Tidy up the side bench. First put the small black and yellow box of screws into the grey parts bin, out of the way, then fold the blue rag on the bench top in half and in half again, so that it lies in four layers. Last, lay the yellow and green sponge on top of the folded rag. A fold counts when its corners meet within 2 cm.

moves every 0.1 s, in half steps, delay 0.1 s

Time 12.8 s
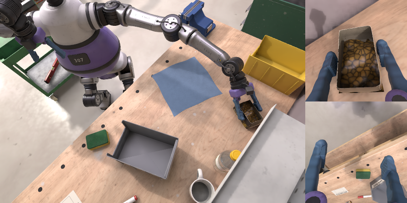C562 R382628376500600500600500507100e306596387 L585684328534557425409499457073e508646423

L500502500
L498496501
L497490503
L495484504
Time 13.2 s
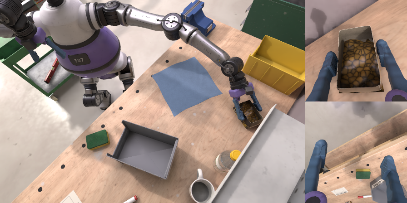C562 R383628376500600500600500507100e306596387 L585684329535558426410500457073e509644425

L493476504
L491474505
L492474506
L494476505
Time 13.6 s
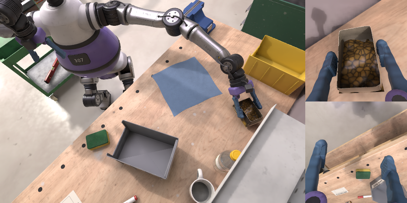C562 R383628376500600500600500507100e307596387 L583679330535558426410500457072e510641429

L494480505
L494484502498500501500
L497488503
hold
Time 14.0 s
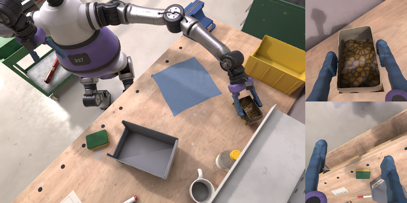C562 R383628376500600500600500507100e306596387 L582677330535558426410499457072e511639431

L498496501
hold
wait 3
L498494501
hold
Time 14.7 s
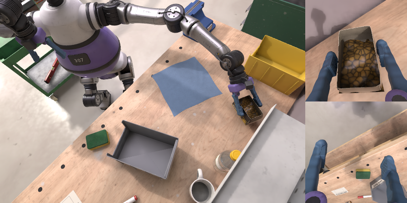C562 R383628376500600500600500507100e306596387 L582676330535558426410499457072e511639431

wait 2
L498494501
L498490501
L498486504500498500500
L500482506500496500500
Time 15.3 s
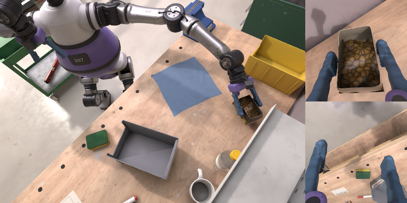C562 R383628376500600500600500507100e306596387 L582675331535558426410500457072e512638432

L495476504500496500500
L490472501500496500500
L487468500499494498500e506492516
L484466500499492498500
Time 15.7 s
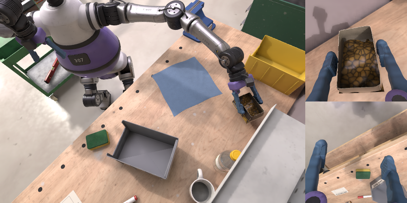C562 R383628376500600500600500507100e306596387 L581671331538558428411500454072e512636435

L480464501500492500500
L474460501500492500500e504492517
L466460497500492500500e504498517
L459462495498492501500e504496515
